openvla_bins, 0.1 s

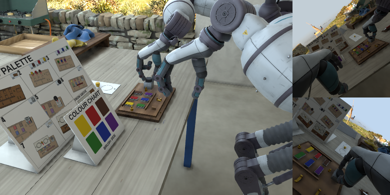R 11 -92 1154, 1 88 48, -98 -9 19, 11, tips 17 36 154, 29 78 155, 9 56 87. L 104 -21 768, 1 88 48, 93 17 -34, 59, tips 21 -18 153, 30 -98 155, 6 -98 155. Base. Camera 540, -1 -88 -48

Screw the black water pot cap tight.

128 128 128 128 128 128 0 128 128 128 128 128 128 128 128 128 128 128 128 128 128 128 128 128 128 128 128 128 128 128 128 128 128 128 128
